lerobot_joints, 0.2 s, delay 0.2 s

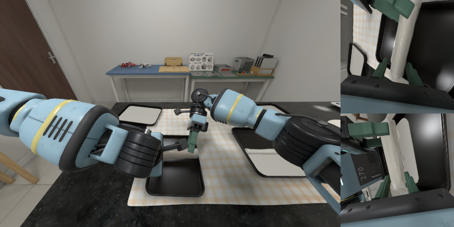R joints 116 17 -89 61 -45 109 -31, 484 -73 44, -74 27 -62, 64 0 -77, 38. L joints 136 23 -106 127 61 -77 19, 468 37 39, 57 -11 -81, -82 -1 -58, 49. Torso joints 376. Base. Head 0 35. Camera 214 0 395, 82 0 -57, 0 -100 0
{"right_j1.pos": 115.6, "right_j2.pos": 17.1, "right_j3.pos": -89.5, "right_j4.pos": 61.0, "right_j5.pos": -44.5, "right_j6.pos": 108.7, "right_j7.pos": -31.4, "right_grip.pos": 35, "left_j1.pos": 136.4, "left_j2.pos": 23.0, "left_j3.pos": -105.9, "left_j4.pos": 127.2, "left_j5.pos": 60.6, "left_j6.pos": -76.6, "left_j7.pos": 19.2, "left_grip.pos": 44, "t1.pos": 375.7, "forward.pos": 0.0, "left.pos": 0.0, "turn_left.pos": 0.0, "pan.pos": 0.1, "tilt.pos": 35.1}

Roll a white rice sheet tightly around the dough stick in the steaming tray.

{"right_j1.pos": 115.6, "right_j2.pos": 17.1, "right_j3.pos": -89.4, "right_j4.pos": 61.0, "right_j5.pos": -44.4, "right_j6.pos": 108.8, "right_j7.pos": -31.4, "right_grip.pos": 33, "left_j1.pos": 136.4, "left_j2.pos": 23.0, "left_j3.pos": -105.9, "left_j4.pos": 127.2, "left_j5.pos": 60.6, "left_j6.pos": -76.7, "left_j7.pos": 19.2, "left_grip.pos": 40, "t1.pos": 375.7, "forward.pos": 0.0, "left.pos": -0.2, "turn_left.pos": 0.0, "pan.pos": 0.1, "tilt.pos": 35.1}
